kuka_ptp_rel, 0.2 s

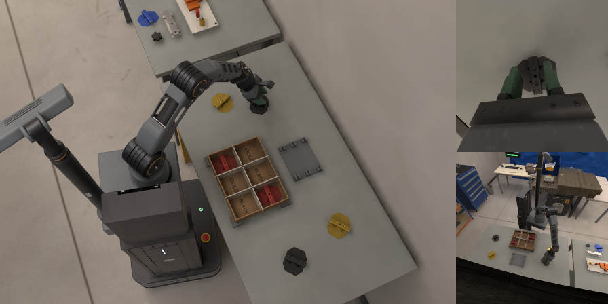R joints 52 45 94 -58 35 -75, 328 -489 59, -20 -54 -82, -94 34 0, 40. Torso joints 533. Base. Camera -542 -162 1613, 38 -8 -92, -18 -98 2

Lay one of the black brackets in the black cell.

PTP_REL {A1 0.00, A2 0.07, A3 -0.20, A4 0.15, A5 0.07, A6 -0.19}
